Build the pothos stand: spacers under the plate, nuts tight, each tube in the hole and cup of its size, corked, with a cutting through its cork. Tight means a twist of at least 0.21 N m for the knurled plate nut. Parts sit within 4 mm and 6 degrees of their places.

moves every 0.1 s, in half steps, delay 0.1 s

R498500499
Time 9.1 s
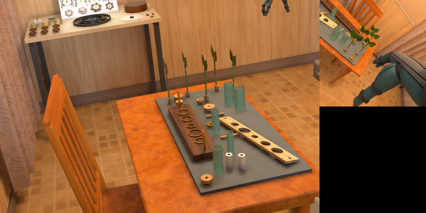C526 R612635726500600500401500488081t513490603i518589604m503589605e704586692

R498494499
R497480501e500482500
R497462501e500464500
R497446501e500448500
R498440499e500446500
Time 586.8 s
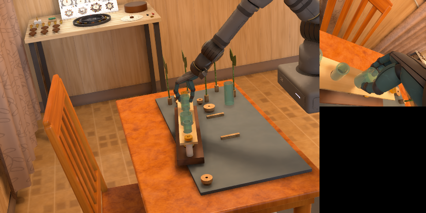C526 R504680627495600496410497543027t513518604i518558606m503557605e588579615

R500510500
hold
hold
hold
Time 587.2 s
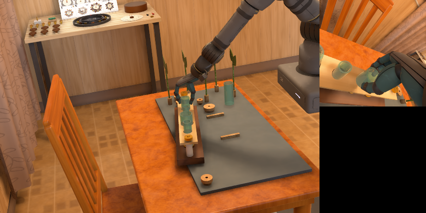C526 R504681627495600496410497543027t513518604i518558606m503557605e587581614

R500500502
hold
R500504502500500498500
R500506502
R500508500
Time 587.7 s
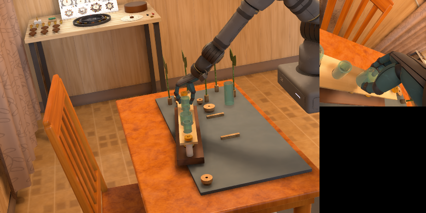C526 R504682627495600496410497543027t513518604i518558606m503557605e587581614

R500508500
R498508500
R498510502
R498508502
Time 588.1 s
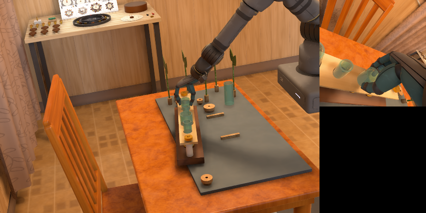C526 R504683627496600496410498543027t513518604i518558606m503557605e586582614

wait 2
Rt501509498i500492498
Rt500503500i500497500m500499500
Rt500499500i500501500m500501500
Rt500499500i500501500m500502500
R500504500t500498500i500502500m500502500
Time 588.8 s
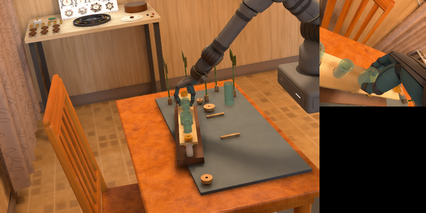C526 R504684627496600496410498543029t513517604i518559606m503557605e586582613

Rt500498500i500502500m500503500
Rt500495500i500507500m500507500
Rt500493500i500509500m500510500
Rt500495500
